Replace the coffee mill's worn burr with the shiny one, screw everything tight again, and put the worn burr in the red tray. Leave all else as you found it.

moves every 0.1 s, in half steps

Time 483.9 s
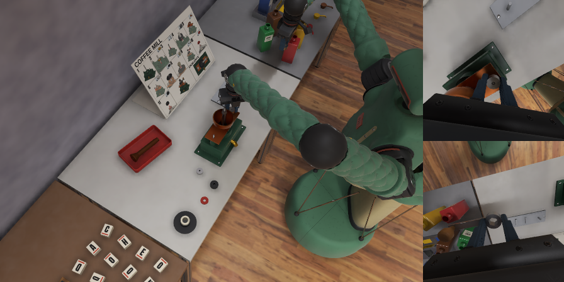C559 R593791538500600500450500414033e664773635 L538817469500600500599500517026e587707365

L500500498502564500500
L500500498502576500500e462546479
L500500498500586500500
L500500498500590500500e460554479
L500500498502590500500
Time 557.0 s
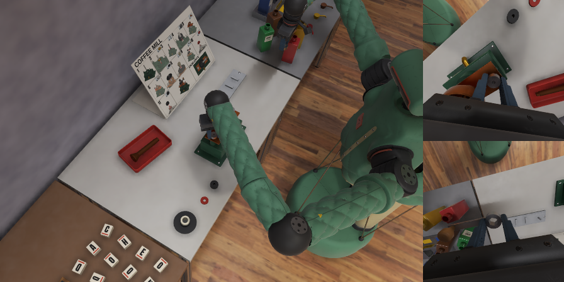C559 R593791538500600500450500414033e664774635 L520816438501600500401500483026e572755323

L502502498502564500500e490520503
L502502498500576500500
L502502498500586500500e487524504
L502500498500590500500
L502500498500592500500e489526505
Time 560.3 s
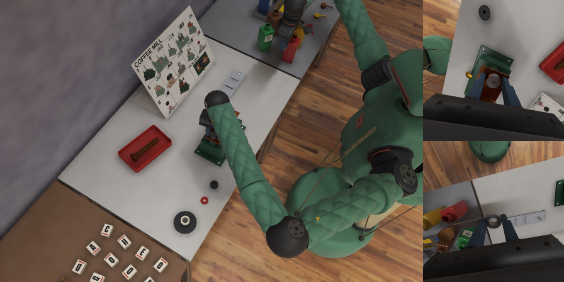C559 R593791538500600500450500414033e664774635 L520816438500600500403500526036e571759322

L502498498500420500500
L502496498502430500500e499488510
L502500498500442500500
L502498498500462500500
hold
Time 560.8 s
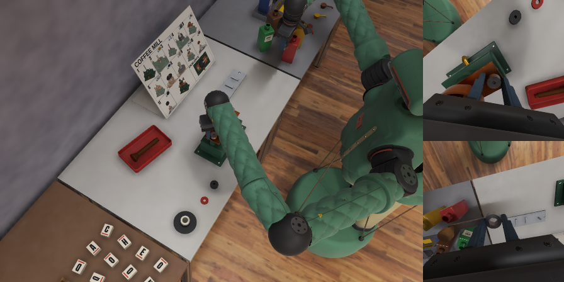C559 R593791538500600500450500414033e664773635 L520816438500600500403500475036e572755323

hold
L502496498500500500500
hold
hold
L502496498500500500464
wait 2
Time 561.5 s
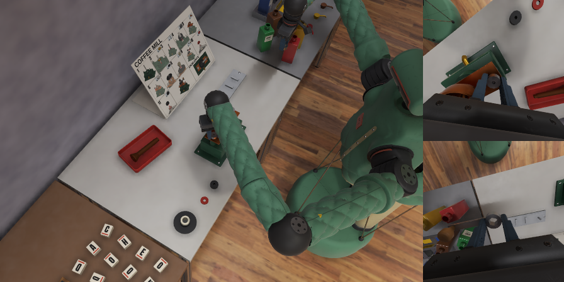C559 R593791538500600500450500414033e664773635 L520816438500600500403500474027e572755323

L502498498
hold
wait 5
L502500498502510500500
L502500498502528500500
L502500498500548500500e491514507
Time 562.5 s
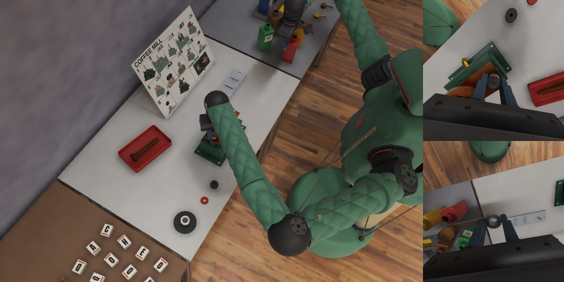C559 R593791538500600500450500414033e664773635 L520816438500600500401500488026e572756323

L502500498500564500500
L502500498500576500500e489522505
L502500498500584500500
L502500498500590500500e487526504
L502500498500590500500
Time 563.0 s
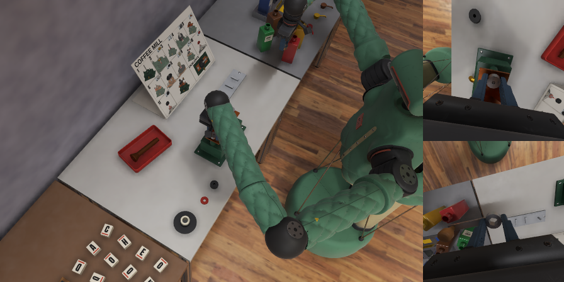C559 R593791538500600500450500414033e664774635 L520816438500600499418501558026e571760322

L502500498500588500500e489524505
L500500498500584500500
L500500498500574500500e489520505
L500500498500558500500
L500500500500540500500
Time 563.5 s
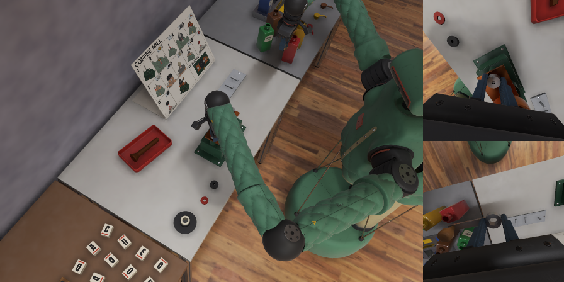C559 R593791538500600500450500414033e664773635 L520816438500600499470501595026e570764322

hold
hold
hold
L500500498500502500514
L500500498500502500510
hold
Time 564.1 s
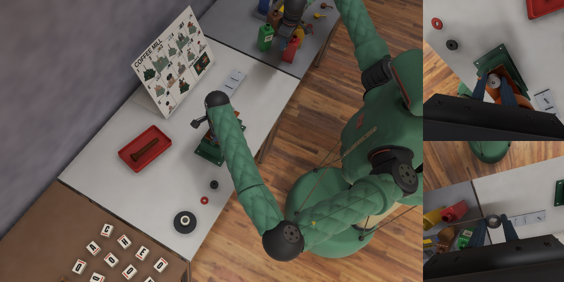C559 R593791538500600500450500414033e664774635 L520816438500600499475501597036e569765322

hold
hold
hold
L502496498
L502496498
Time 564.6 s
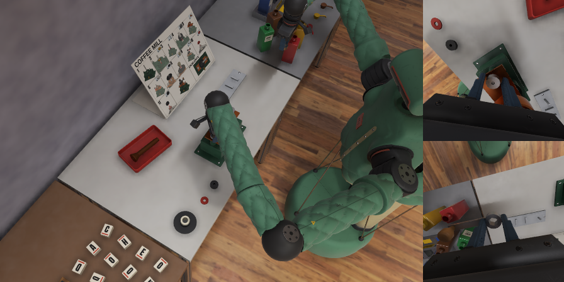C559 R593791538500600500450500414033e664773635 L520817438500600499475501597036e569765322

L502496498502490500500
L502496498502472500500e497496508
L502496498500452500500
L502496498500436500500
L502498498500422500500e499488510
